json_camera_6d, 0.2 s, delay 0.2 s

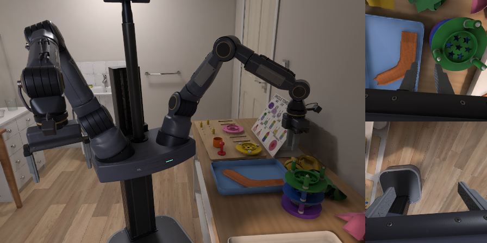R -301 122 602, 3 94 34, -87 19 -46, 110. L 432 94 941, 3 94 34, 11 33 -94, 28. Base. Camera 1410, -3 -94 -34
{"right": {"position": [-0.301, 0.122, 0.602], "rotation": [0.496, 0.284, -0.821, -0.868, 0.191, -0.458], "gripper": 0.110}, "left": {"position": [0.432, 0.094, 0.941], "rotation": [0.994, -0.065, 0.093, 0.109, 0.333, -0.937], "gripper": 0.028}, "base": [0.000, 0.000, 0.000]}

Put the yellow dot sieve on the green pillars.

{"right": {"position": [-0.300, 0.122, 0.602], "rotation": [0.496, 0.282, -0.821, -0.868, 0.190, -0.459], "gripper": 0.110}, "left": {"position": [0.419, 0.083, 1.038], "rotation": [0.987, -0.081, 0.138, 0.157, 0.332, -0.930], "gripper": 0.053}, "base": [0.000, 0.000, 0.000]}
